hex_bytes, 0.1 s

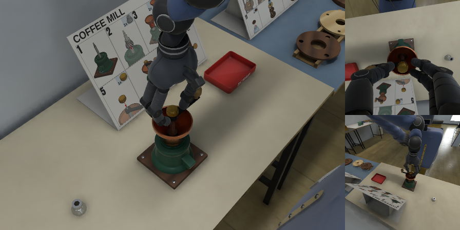R 2 660 569, 0 100 0, -80 0 -60, 40, tips 0 -32 177, 15 31 178, -15 31 178. Camera 873, 0 77 64, 100 0 0

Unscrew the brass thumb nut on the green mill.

800800800802800A65BCB800800800800800800800800800
